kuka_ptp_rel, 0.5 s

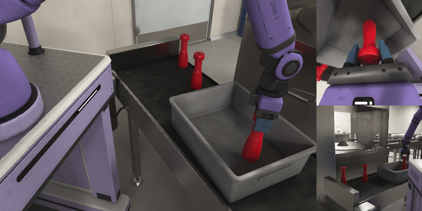R joints -23 56 3 94 -4 30 29, 822 210 187, 0 0 -100, 0 -100 0, 47. Camera 698 -404 654, -22 77 -60, 96 28 0

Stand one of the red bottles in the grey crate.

PTP_REL {A1 0.02, A2 3.94, A3 -0.26, A4 -1.72, A5 -0.07, A6 -2.22, A7 -0.19}
GRIP(36.6)
